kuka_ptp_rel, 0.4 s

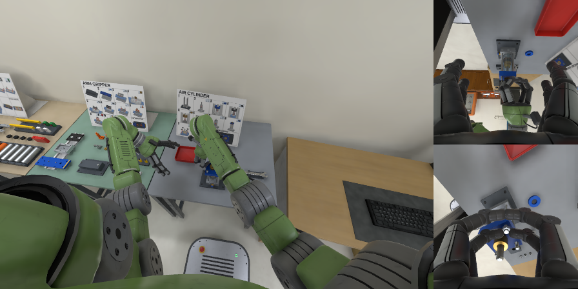R joints -38 14 51 35 136 125 -160, 490 122 154, 0 0 -100, 90 -44 0, 0, tips 18 -6 129, 18 4 129, -18 12 132, -18 -11 132. L joints 34 -11 76 35 142 165 -96, 450 281 201, 0 -65 -76, 100 0 0, 126, tips 18 74 147, 18 -74 147, -18 -74 147, -18 74 147. Torso joints 822. Base. Camera 107 13 839, 58 8 -81, 14 -99 0

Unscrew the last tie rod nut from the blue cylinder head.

R: PTP_REL {A1 0.03, A2 0.40, A3 -0.81, A4 -0.12, A5 0.47, A6 -0.75, A7 0.43}
R: SET_ring({ring_x 0.0, ring_y 1.0, ring_z -0.3})
L: PTP_REL {A1 -0.02, A2 0.35, A3 -0.33, A4 -0.08, A5 0.06, A6 -0.07, A7 0.08}
